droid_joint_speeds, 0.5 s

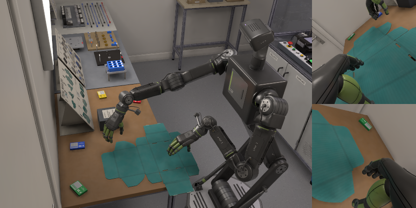R joints 65 8 -41 30 53 -56 -26, 695 -139 59, -4 -5 -100, 83 55 -6, 66, tips 16 10 125, 21 89 126, 4 92 125, -12 93 122, -28 95 107. L joints 22 20 -64 122 -17 -94 65, 394 36 51, 21 0 -98, -98 -3 -21, 96, tips 15 12 123, 21 -106 124, 4 -106 125, -13 -107 122, -28 -104 102. Torso joints 472. Base. Camera 898 1187 1278, -24 -76 -60, -96 27 4

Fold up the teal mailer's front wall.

[0.01, -0.01, 0.00, -0.02, 0.00, 0.00, -0.01, 0.21, 0.000, 0.000, 0.000, 0.000, 0.000, 0.000, 0.000, -0.003, 0.000, 0.000, 0.000, 0.000, 0.000, 0.000, 0.000, 0.00, 0.00, 0.00, 0.00, 0.00, 0.01, 0.00, 0.00, 0.000, 0.000, 0.000, 0.000, 0.000, 0.000, 0.000, 0.000, 0.000, 0.000, 0.000, 0.000, 0.000, 0.000, 0.000, 0.000, 0.000, 0.000, 0.000]
